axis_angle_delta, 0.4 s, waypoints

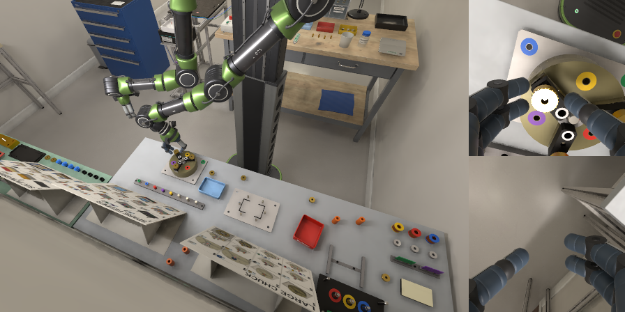R 276 -579 962, -1 0 -100, 64 77 0, 34, tips 0 -26 146, 12 25 147, -12 25 146. L 357 -207 941, 0 -1 -100, -36 93 -1, 33, tips 0 25 145, 12 -25 146, -12 -24 147. Base. Camera 762 405 1808, -48 -32 -81, -50 86 -4

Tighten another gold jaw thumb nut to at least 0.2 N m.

right position: 0.1 0.1 0.0; gripper: 3.4; thumb: 0.0 -0.1 0.0; index: 0.0 0.0 0.0; middle: 0.0 -0.1 0.0
left position: 0.0 -0.1 0.0; rotation: 0.00 0.01 1.00 42.6; gripper: 3.3; thumb: 0.0 -0.1 0.0; index: 0.0 0.0 0.0; middle: 0.0 0.0 0.0
base: 0.0 -0.1 0.0
